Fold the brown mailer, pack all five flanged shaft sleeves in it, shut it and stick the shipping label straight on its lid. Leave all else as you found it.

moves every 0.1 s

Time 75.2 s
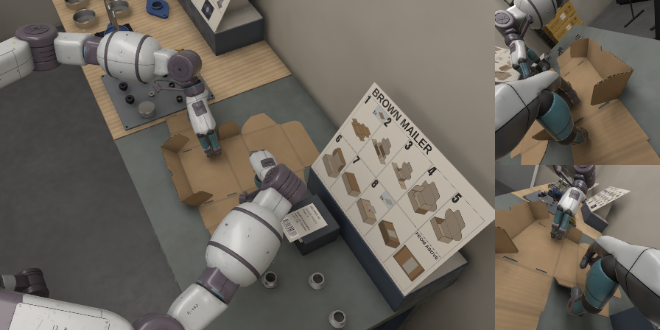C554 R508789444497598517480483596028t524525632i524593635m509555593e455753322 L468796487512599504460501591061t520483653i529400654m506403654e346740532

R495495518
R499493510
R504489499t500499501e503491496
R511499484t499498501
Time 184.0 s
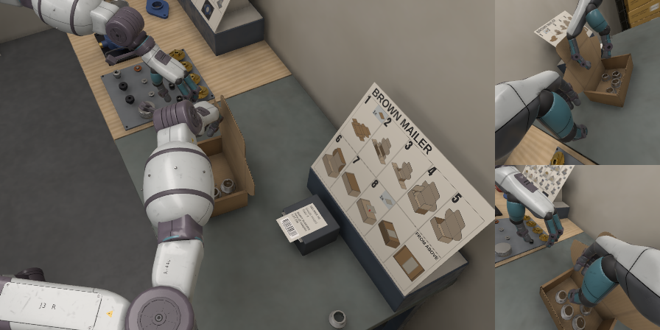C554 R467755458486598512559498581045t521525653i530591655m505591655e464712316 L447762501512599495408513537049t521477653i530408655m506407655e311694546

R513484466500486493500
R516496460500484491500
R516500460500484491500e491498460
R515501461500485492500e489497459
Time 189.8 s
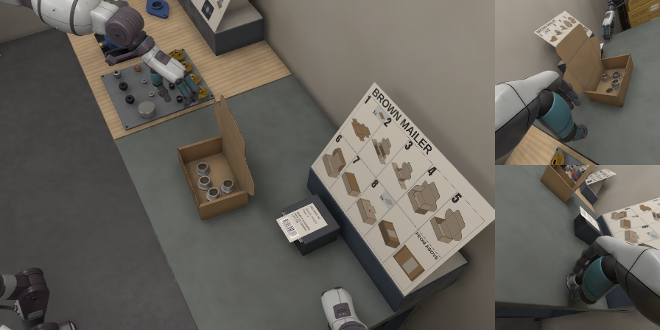C554 R555797346520597513487489599029t520532654i530584654m505579655e449730278 L447762501512599495408513537049t521477653i530408655m506407655e311693546

Rt502508498i499494499m501498499
Rt502511497i500491498m501495498
Rm500495498
Rt502511498
Rm500495499
Ri499494499
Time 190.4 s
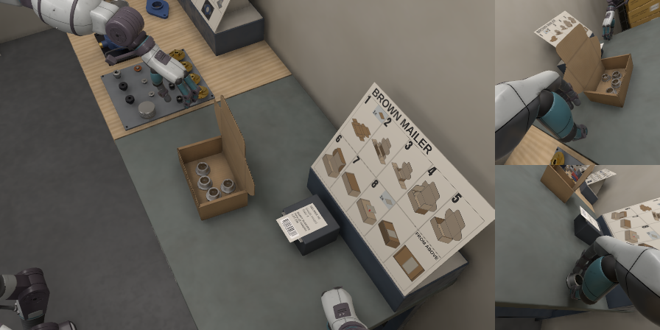C554 R555797347520597513487489598026t520534653i530581654m506579654e449730278 L447762501512599495408513537049t521477653i530408655m506407655e311693546

hold
R500500501
R500490500
R499477501t502509498i500495499m500496498
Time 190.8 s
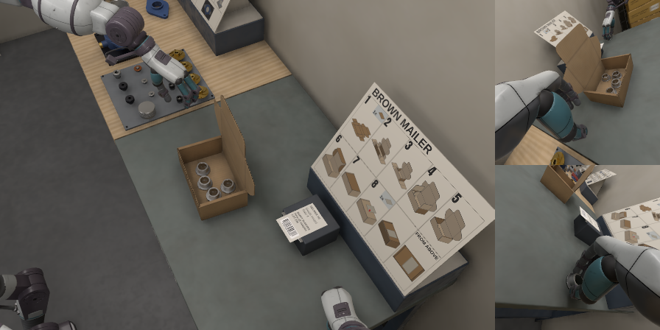C554 R555795347519597514486489598025t521534653i530581654m506579655e449729278 L448762501512599495408513537049t521477653i530408655m506407655e311693546

R492465507t500508498i500496499
R483462515t500507498m500497499e495483484
R472472525t500509498e492486481
R464486532t500510498i500495499e491493482
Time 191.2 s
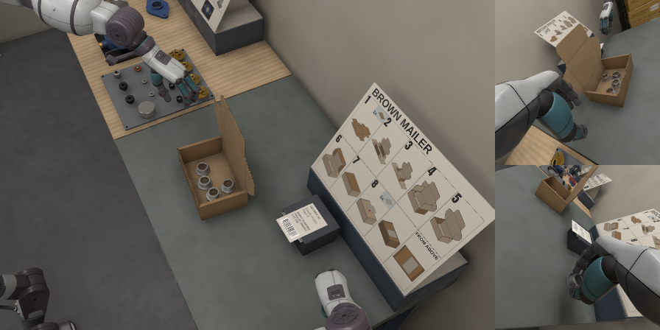C554 R548781353520597513487489599026t522533653i530581654m505578654e446723271 L448762501512599495408513537049t521477653i530408655m506407655e311693546

R461495535t500511497i500494498m501496498e491496484
R461495536e494495488
R461495536t499511497i500493498m500495498
R461495536
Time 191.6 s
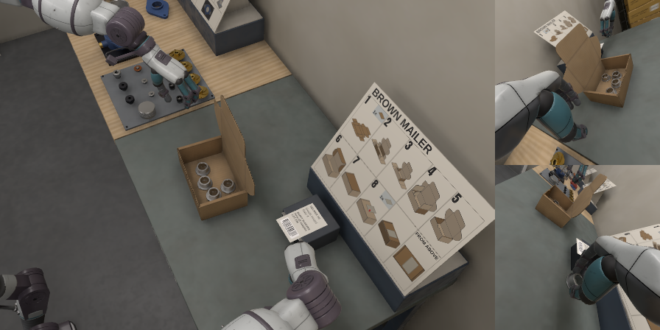C554 R532779370520597513487489599025t521534653i530580654m506578654e443721266 L448762501512599495408513537049t521477653i530408655m506407655e311693546

R460496535
R460495535e499496498
R461495536e501495501
R461495536e503497504
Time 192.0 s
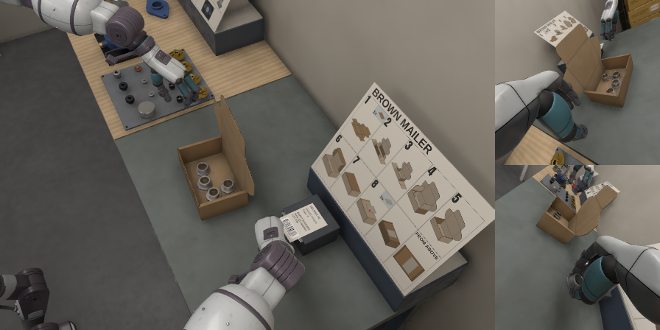C554 R515777386520597513487489599025t521534653i531580654m505578654e443720265 L448762501512599495408513537049t521477653i530408655m506407655e311693546

R460496536e504499506
R461494536e505498507
R461494535e507498511
R461495535e508499513
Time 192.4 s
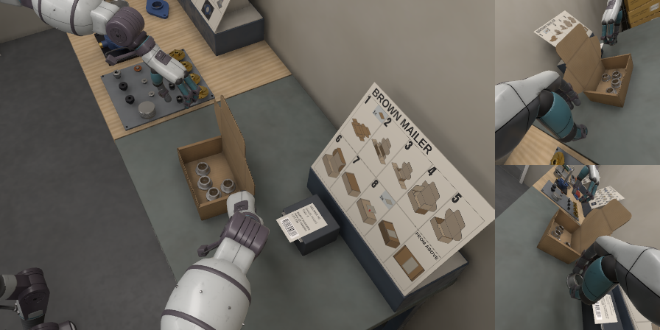C554 R498775402520597513487489599025t521534653i531580654m505578654e446719269 L448762501512599495408513537049t521477653i530408655m506407655e311693546

R461495536e509499516
R462496537e510500518
R467494541e513500525
R473495544e516501534
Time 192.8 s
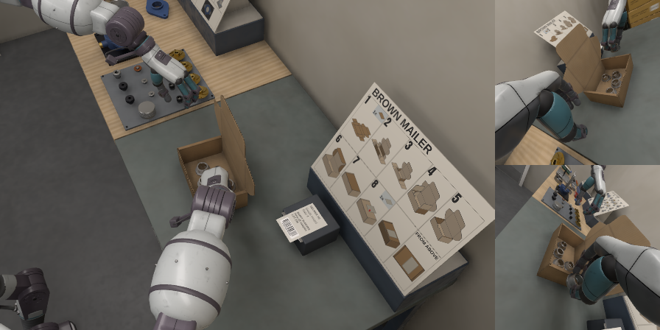C554 R483773419520597514487489599025t521534653i531580654m505578654e451719278 L448762501512599495408513537049t521477653i530408655m506407655e311693546

R478495548e517501540
R482495550e516502543
R484495551e515501546
R486498549
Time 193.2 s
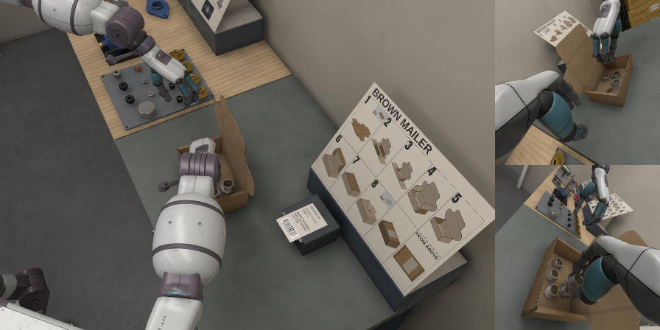C554 R475771441519597513487489599025t521534653i531580654m505578654e458719297 L448762501512599495408513537049t521477653i530408655m506407655e311693546

R494510543
R503524535
R509539521e501519522
R511546509e498520510
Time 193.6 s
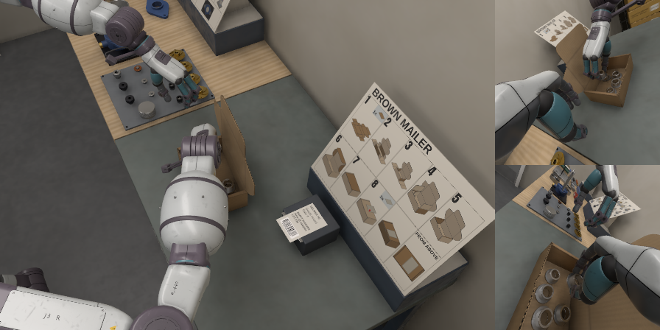C554 R475781457519597513487489599025t521534653i531580654m505578654e461725312 L448762501512599495408513537049t521477653i530408655m506407655e311693546

R508540502e497518503
R503530499e497515500
R501521499e498510500
R501513499t499508499i499495499m501496499
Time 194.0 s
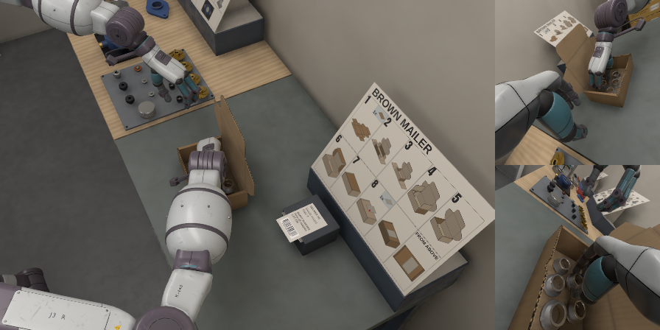C554 R477795457519597514487489598025t521534653i531580654m505578654e460731313 L448762501512599495408513537049t521477653i530408655m506407655e311693546

R500506500t500503500i500498500m500499500
Rt500499500i500501500m500501500
R500501499
Ri500501500
Rt500499500i500501500m500501500
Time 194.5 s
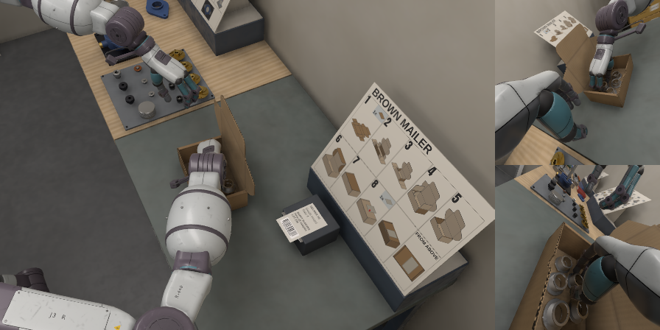C554 R477796457520597514487489598028t520533653i531582654m505580655e460732313 L448762501512599495408513537049t521477653i530408655m506407655e311693546

Rt501496500i500503500m500503500
Rt501494500i500505500m500504500
Rt501494500i500504500m500503499
Rt501495500i500501500
R500499500t501496500
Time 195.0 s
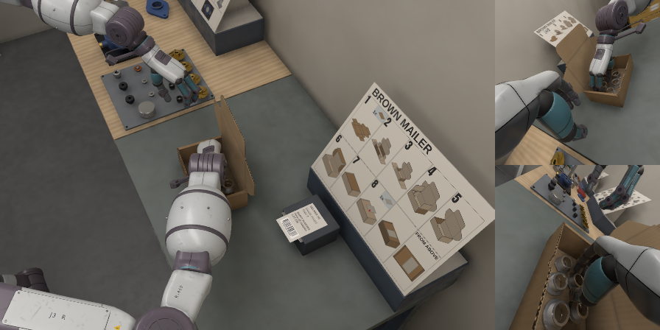C554 R477796457520597514487489598036t521529652i531586654m505584654e460732313 L448762501512599495408513537049t521477653i530408655m506407655e311693546

R500489500t501496500
R499476500t500499501
R494463498t500502501i500501500m500503501
R490457493t500500501i499504500m501506500e503477492
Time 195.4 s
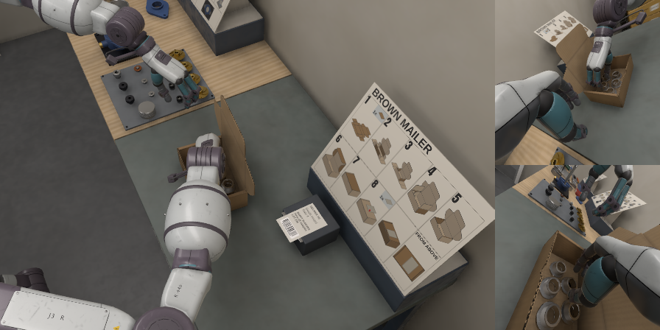C554 R476787457519597514487489598038t521526653i531585654m505585654e461728312 L448762501512599495408513537049t521477653i530408655m506407655e311693546

R491457483500503501500t500498500i499506500m501507501
R495464472500506503500t500497500
R504476461501509504500i500503500
R513487454501511505500m500501500
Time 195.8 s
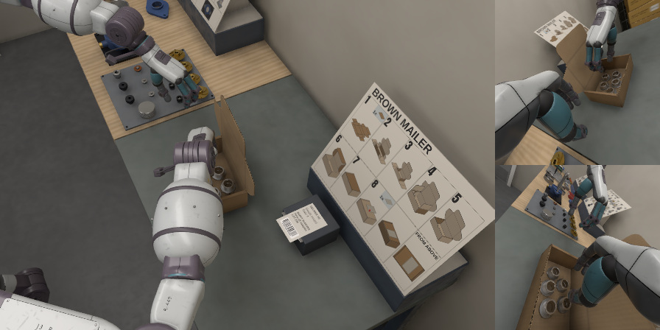C554 R474771446518597513495487599046t521524653i530591654m506591655e459721300 L447762501512599495408514537049t521477653i530408655m506407655e311693546

R518493451501512506500e486493453
R518493452501512505500e485491456
R518492452500512505500e483493456
R517493452500512506500e482494459
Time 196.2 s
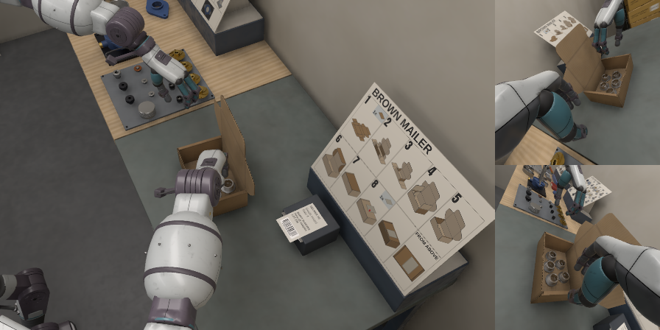C554 R481768424513598512515486598047t521524653i530592654m506592655e452718280 L448762501512599495408513537049t521477653i530408655m506407655e311693546

R518491453501512505500e480492459
R518492452501512505500e479492462
R518492452500513505500e478492463
R516493455500512505500e479493468
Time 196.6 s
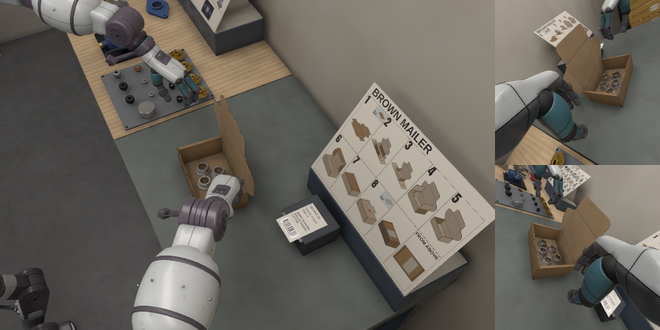C554 R488764403508599512534486593047t521524653i530592654m506592655e442715263 L448762501512599495408513537049t521477653i530408655m506407655e311693546

R510496473
R504499491500502501500
hold
hold
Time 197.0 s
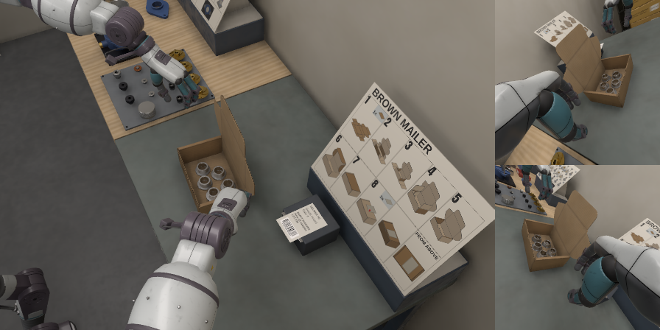C554 R490763395506599513540486591047t521524653i530592654m506592655e438714258 L448762501512599495408513537049t521477653i530408655m506407655e311693546

hold
hold
hold
Re500500500 Le498512501
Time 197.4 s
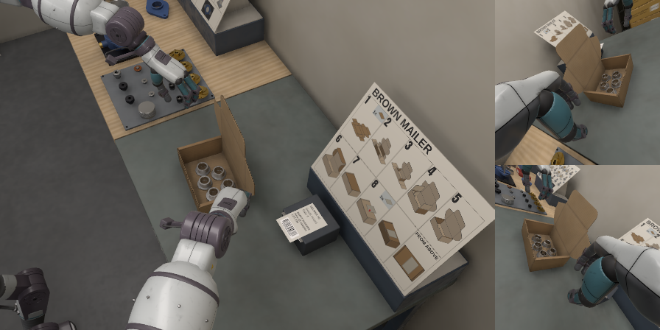C554 R490763395506599512540486591047t521524653i530592654m506592655e438714258 L448762501512599495408513537049t521477653i530408655m506407655e311693546

Le497521502
Le496521502
Le498518501
R500499500 Le497518501
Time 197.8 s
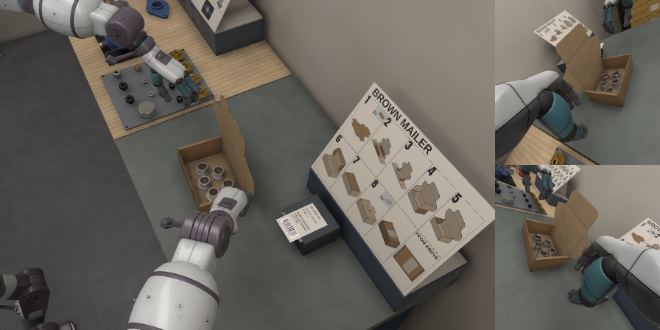C554 R490763396506599512540486591047t521524653i530592654m506592655e438714258 L448762501512599495408513537049t521477653i530408655m506407655e310702547

Le499519500
Le499520500
L501499500e498517500
Le500520499
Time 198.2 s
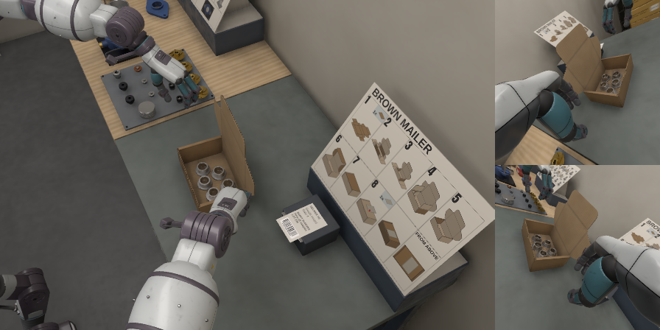C554 R490763395506599512540487591047t521524653i530592654m506592655e438714258 L447762501512599495408513537049t521477653i530408655m506407655e310710547

Le499519499
Le499519499
Le501520498
Le500519498
